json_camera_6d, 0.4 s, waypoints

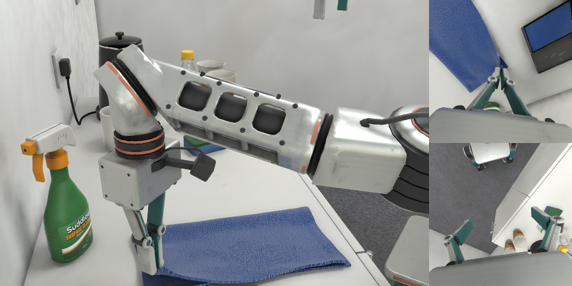R 294 -324 1133, 1 91 42, -57 35 -74, 144. L -92 169 653, 1 90 43, -51 37 -77, 4. Camera 485, -1 -91 -42
{"right": {"position": [0.294, -0.324, 1.133], "rotation": [0.821, 0.234, -0.521, -0.571, 0.352, -0.741], "gripper": 0.144}, "left": {"position": [-0.092, 0.169, 0.653], "rotation": [0.860, 0.208, -0.466, -0.510, 0.375, -0.774], "gripper": 0.004}}

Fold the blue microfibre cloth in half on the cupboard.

{"right": {"position": [0.294, -0.324, 1.133], "rotation": [0.821, 0.234, -0.521, -0.571, 0.353, -0.741], "gripper": 0.144}, "left": {"position": [-0.094, 0.193, 0.658], "rotation": [0.850, 0.215, -0.482, -0.527, 0.370, -0.765], "gripper": 0.024}}
